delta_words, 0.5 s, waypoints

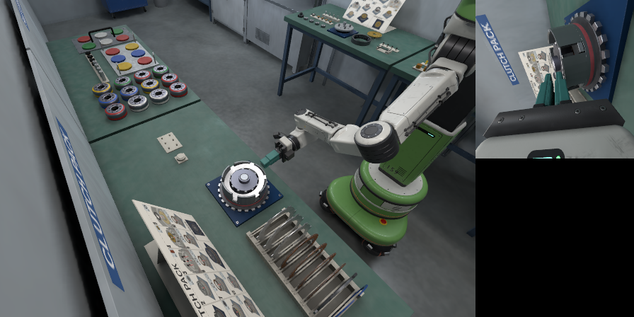R 111 745 630, -81 22 -55, 18 98 12, 9. Base. Camera 1721, 1 75 66, 100 -1 0

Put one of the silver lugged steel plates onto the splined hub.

R left 15 up 1 near 11 tipaway 0 open 1 B500500500
